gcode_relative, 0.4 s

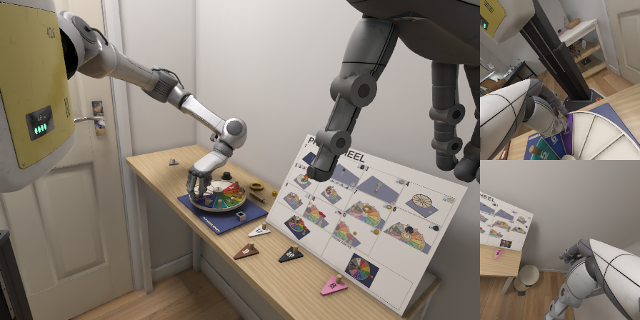R 515 -333 438, 0 0 -100, 100 0 0, 104, tips 9 -10 133, 25 112 135, 7 113 135, -11 113 131. L 381 302 61, -12 -4 -99, 77 62 -12, 6, tips 17 -40 134, 26 -63 135, 6 -63 135, -11 -47 60. Base. Camera 359 -525 519, 17 91 -38, 99 -16 5

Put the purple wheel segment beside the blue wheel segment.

T2 G91 G1 X-0.1 Y0.0 Z3.0 A0.0 B0.0 C0.0 S16.7
T2 M100 (thumb) -0.7 3.6 -0.1
T2 M100 (index) 0.0 -0.7 -0.5
T2 M100 (middle) 0.0 -2.3 0.1
